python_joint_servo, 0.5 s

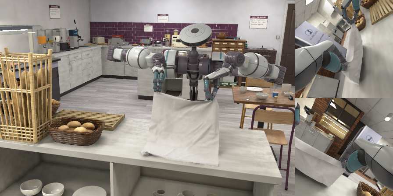R joints -43 131 78 114 38 -60 79, 833 -129 1210, 51 5 -86, 86 8 51, 0, tips 21 55 150, 30 67 153, 6 68 152. L joints 120 49 -75 94 90 -58 -17, 846 167 1193, 32 0 -95, -51 85 -17, 0, tips 20 -52 153, 29 -68 156, 6 -64 155. Torso joints 438. Camera 2397 190 1599, -94 -23 -27, -24 97 1
right.servo_j([-0.745, 2.286, 1.364, 1.991, 0.665, -1.041, 1.382])
right.gripper.move(0.000)
right.move_thumb(0.021, 0.055, 0.150)
right.move_index(0.030, 0.067, 0.153)
right.move_middle(0.006, 0.068, 0.152)
left.servo_j([2.090, 0.858, -1.314, 1.637, 1.571, -1.006, -0.304])
left.gripper.move(0.000)
left.move_thumb(0.020, -0.052, 0.153)
left.move_index(0.029, -0.068, 0.156)
left.move_middle(0.006, -0.064, 0.155)
torso.move(0.438)

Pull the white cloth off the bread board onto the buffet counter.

right.servo_j([-0.744, 2.267, 1.325, 2.129, 0.830, -1.204, 1.429])
right.move_thumb(0.023, 0.062, 0.147)
right.move_index(0.029, 0.060, 0.150)
right.move_middle(0.006, 0.067, 0.152)
left.servo_j([2.024, 0.943, -1.338, 1.785, 1.678, -1.047, -0.369])
left.move_thumb(0.023, -0.072, 0.145)
left.move_index(0.029, -0.052, 0.150)
left.move_middle(0.006, -0.058, 0.152)
torso.move(0.436)
